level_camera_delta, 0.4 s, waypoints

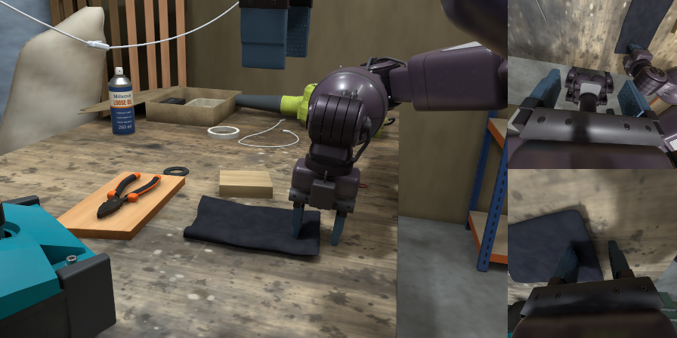R 104 328 622, -9 100 2, 97 9 -24, 49. L 25 44 460, 0 100 0, 29 0 96, 94. Camera 344, 1 35 94, 100 -2 0

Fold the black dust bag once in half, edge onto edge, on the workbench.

R494502502500500500480 L500499500
